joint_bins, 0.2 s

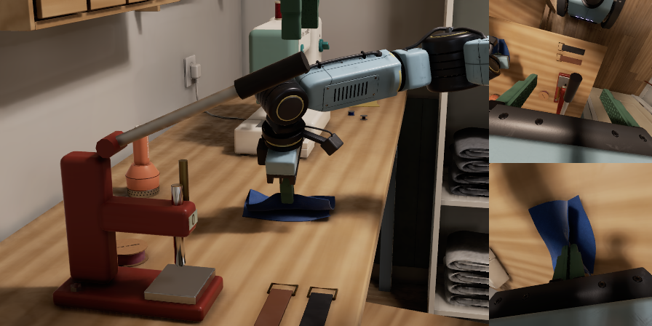R joints 77 54 -87 87 62 -95 31, 497 -424 39, 3 -40 -91, -5 91 -40, 2. L joints 130 -7 -101 59 132 -98 64, 414 -80 369, 0 0 -100, 0 100 0, 110. Torso joints 199. Camera 267 753 448, 24 -93 -28, -97 -25 -2

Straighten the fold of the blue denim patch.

125 125 126 126 124 128 131 11 128 128 128 128 128 128 128 255 128
